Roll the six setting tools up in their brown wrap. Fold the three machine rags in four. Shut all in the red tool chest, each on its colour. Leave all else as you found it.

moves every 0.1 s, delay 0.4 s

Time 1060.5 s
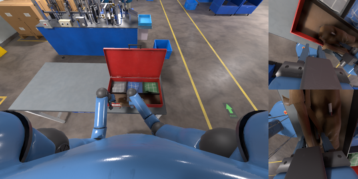C558 R497708336500600500502500600054e540648269 L453688332510599514596487525031e448652247 E500558

R500501497
R500500497
R500500497
R501501497
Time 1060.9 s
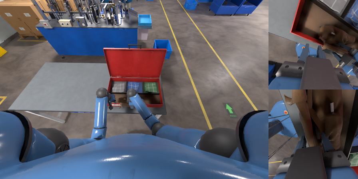C558 R497709335500600500502500600054e541648268 L453688332510599514596487525031e448652247 E500558

R501501497
R500501498
R500501498
R500500497
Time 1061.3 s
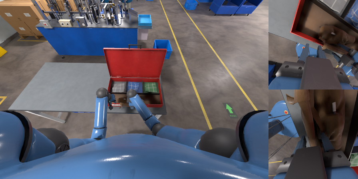C558 R497709333500600500502500600054e541648267 L453688332510599514596487525031e448652247 E500558

R500500497
R500500497
R500501497
hold
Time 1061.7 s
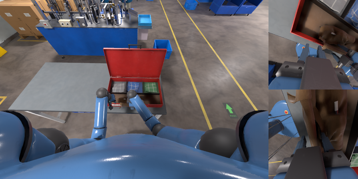C558 R497710332500600500502500600054e542648267 L453688332510599514596487525031e448652247 E500558

R500500498
R500500497
R500501497
R500501497
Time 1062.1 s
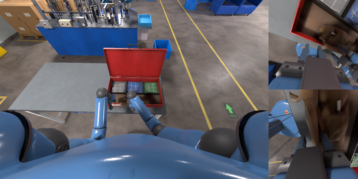C558 R497710331500600500502500600054e542649266 L453688332510599514596487525031e448652247 E500558

R500501497
R500501497
hold
R500500498
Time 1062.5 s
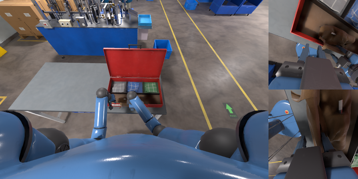C558 R497710330500600500502500600054e542649265 L453688332510599514596487525031e448652247 E500558

R500500498
R500501499
hold
hold
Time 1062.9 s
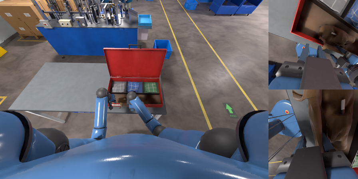C558 R497711329500600500502500600054e543649264 L453688332510599514596487525031e448652247 E500558

R500500500
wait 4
R500497500
R501494501
R501492502
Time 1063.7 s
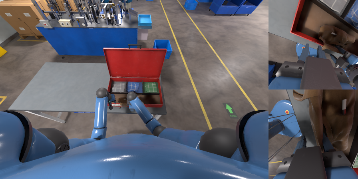C558 R497711329500600500502500600054e543649264 L453688332510599514596487525031e448652247 E500558

R501492503
R501494504
R500497505
R500499507
R501499509
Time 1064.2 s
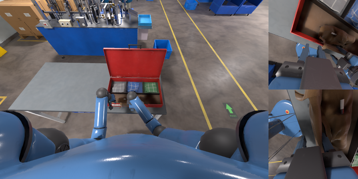C558 R497709329500600500502500600054e543649264 L453688332510599514596487525031e448652247 E500558

R501499510
R500499510
R500499507
R500499505
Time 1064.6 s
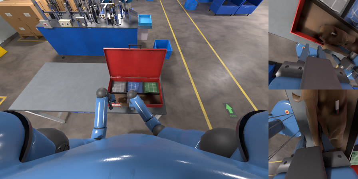C558 R497707332500600500502500600054e542649266 L453688332510599514596487525031e448652247 E500558

R500500503
R500500501
hold
hold
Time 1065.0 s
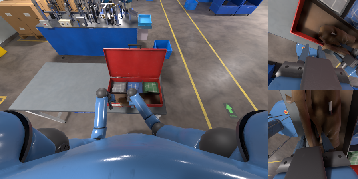C558 R498707336500600500502500600054e541648269 L453688332510599514596487525031e448652247 E500558

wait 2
R500502500
R499503500
R499503499
R499503499
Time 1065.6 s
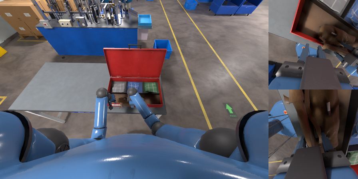C558 R498707337500600500502500600054e540648269 L453688332510599514596487525031e448652247 E500558

R499504500
R499504501
R500503500
R500503500
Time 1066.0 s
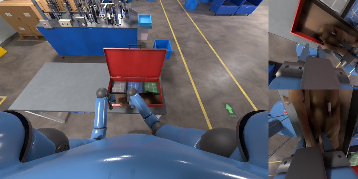C558 R497708336500600500502500600054e540648269 L453688332510599514596487525031e448652247 E500558

R500504500
R499504500
R500503500
R501500500
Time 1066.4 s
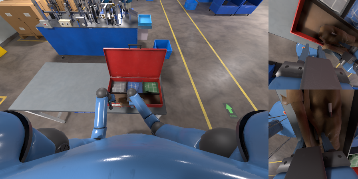C558 R497710336500600500502500600054e540647270 L453688332510599514596487525031e448652247 E500558

hold
R500500500
hold
R500500499
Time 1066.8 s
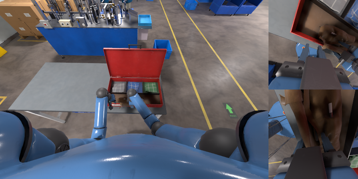C558 R497711337500600501502499600054e540647270 L453688332510599514596487525031e448652247 E500558

hold
hold
hold
hold
R500500499
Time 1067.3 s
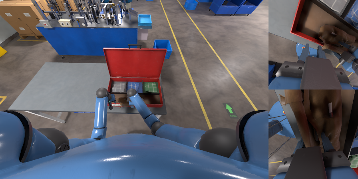C558 R497711337500600500502500600054e540647270 L453688332510599514596487525031e448652247 E500558

R500500498
R500500497
R500500496
R500500496
R500500496
R500501496
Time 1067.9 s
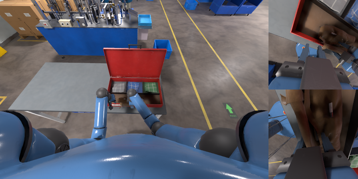C558 R497711336500600500502500600054e540648269 L453688332510599514596487525031e448652247 E500558

R500501496
R500500496
R500500495
R500500495
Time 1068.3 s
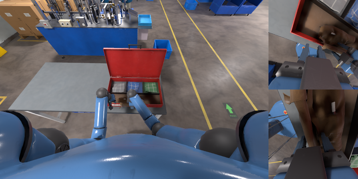C558 R497711334500600500502500600054e541648268 L453688332510599514596487525031e448652247 E500558

R500500495
R500500496
R500500496
R500500496
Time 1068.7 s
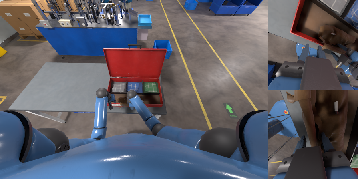C558 R497711333500600500502500600054e542648267 L453688332510599514596487525031e448652247 E500558

R500501496
R500501496
R500501495
R501501495
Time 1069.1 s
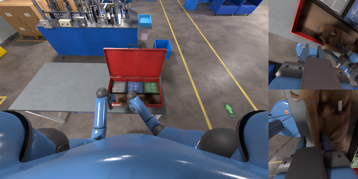C558 R497711331500600500502500600054e542649265 L453688332510599514596487525031e448652247 E500558

R501502497
R500503499
R500503498
R500503498
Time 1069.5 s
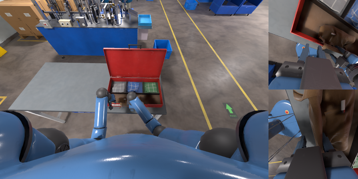C558 R497712329500600500502500600054e543649264 L453688332510599514596487525031e448652247 E500558

R500503498
hold
hold
hold
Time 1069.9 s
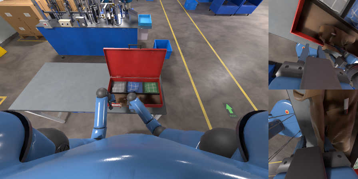C558 R497713328500600500502500600055e543649263 L453688332510599514596487525031e448652247 E500558

hold
hold
hold
hold
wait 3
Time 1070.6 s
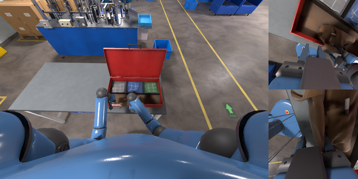C558 R497713328500600500502500600055e543649263 L453688332510599514596487525031e448652247 E500558

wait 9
R500498499
R500495500
R500491500
R500488500
R500487500
R500487500
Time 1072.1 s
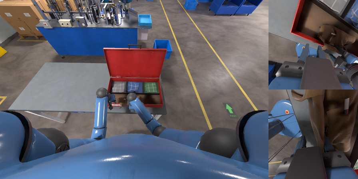C558 R497713328500600500502500600055e543649263 L453688332510599514596487525031e448652247 E500558

R500487501
R501487502
R502487502
R503489502
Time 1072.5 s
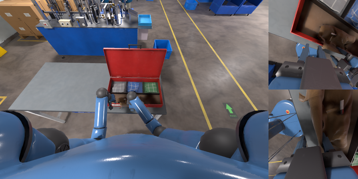C558 R497708328500600500502500600054e543649263 L453688332510599514596487525031e448652247 E500558

R503489502
R504488502500500500503
R504488503500500500503
R503489503500500500494
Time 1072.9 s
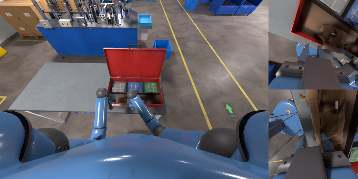C558 R498702329500600500502500600054e543649264 L453688332510599514596487525031e448652247 E500558

R503490504
R505491505499500500493
R506492506
R505493505500500500493
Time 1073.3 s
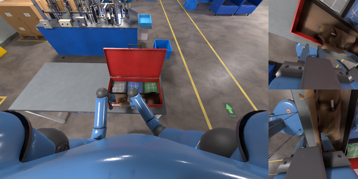C558 R499697330500600500502500600054e543649264 L453688332510599514596487525031e448652247 E500558

R504494504501500499495
R503496503
R501498502500500500500
hold
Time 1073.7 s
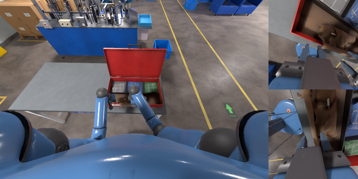C558 R501693333500600500502500600048e543649266 L453688332510599514596487525031e448652247 E500558

hold
hold
hold
hold
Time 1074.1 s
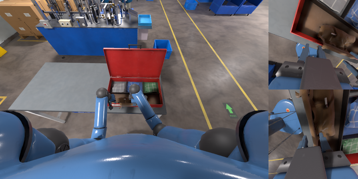C558 R502692334500600500502500600043e543649267 L453688332510599514596487525031e448652247 E500558

R502498498502504501500 L501500498500501500500
R503497496504508501503 L503500497500503501504
R504496495506510502500 L504499496501505502500
R505496494507512502500 L504499495501505502500
R506496494508514502500 L505500495500505502500
R506496494508514503495 L505500495500506502500
